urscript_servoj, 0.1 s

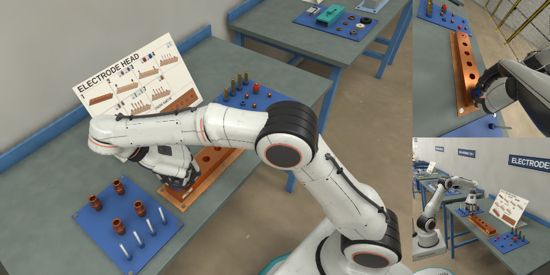R joints -31 32 77 -63 130 106, 543 202 61, 1 2 -100, -52 -86 -2, 26, tips 21 43 176, 34 90 178, 8 90 177, -14 59 81, -31 59 73. Torso joints 408. Base. Camera 46 449 826, 54 -41 -73, -66 -75 -7
servoj([-0.5446, 0.5522, 1.3479, -1.1010, 2.2644, 1.8538])
rq_move(206)
set_thumb([0.021, 0.043, 0.176])
set_index([0.034, 0.090, 0.178])
set_middle([0.008, 0.090, 0.177])
set_ring([-0.014, 0.059, 0.081])
set_little([-0.031, 0.059, 0.073])
set_torso([0.408])
set_base([0.000, 0.000, 0.0000])

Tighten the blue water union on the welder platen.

servoj([-0.6183, 0.4254, 1.5405, -1.1254, 1.9742, 1.7179])
rq_move(203)
set_thumb([0.022, 0.042, 0.176])
set_index([0.034, 0.091, 0.178])
set_middle([0.009, 0.091, 0.178])
set_ring([-0.014, 0.058, 0.088])
set_little([-0.030, 0.056, 0.080])
set_base([0.000, 0.000, 0.0001])
